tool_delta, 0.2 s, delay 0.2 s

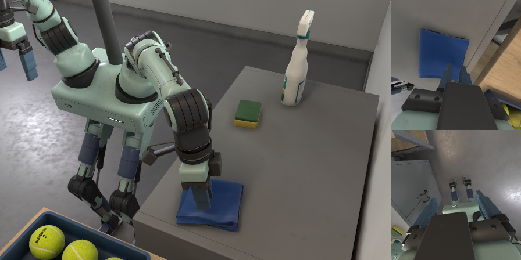R -450 487 847, 0 100 0, -91 0 42, 94. L 18 612 536, 15 99 -3, -16 0 -99, 21. Camera 1581, 0 63 78, 100 0 0

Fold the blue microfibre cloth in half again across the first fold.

R500500500 L500491483500500500501
